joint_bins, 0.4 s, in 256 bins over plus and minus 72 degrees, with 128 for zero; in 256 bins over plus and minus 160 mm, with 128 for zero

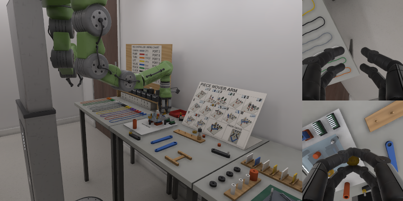R joints -9 -3 55 50 133 129 -105, 528 -130 108, 0 -1 -100, -38 -92 1, 0, tips 19 -3 146, 18 4 145, -18 4 146, -18 -3 146. L joints 66 -20 72 66 107 162 16, 236 550 195, 0 0 -100, -91 43 0, 30, tips 18 23 147, 18 -23 147, -18 -23 146, -18 23 147. Torso joints 764. Base. Camera -246 -998 480, 59 76 -25, 79 -61 2

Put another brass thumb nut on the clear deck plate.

109 155 115 108 133 121 112 0 128 128 128 128 130 129 128 131 129 128 126 129 128 128 128 128 128 128 128 60 128 128 128 128 128 128 128 128 128 128 128 128 128 128 128 128
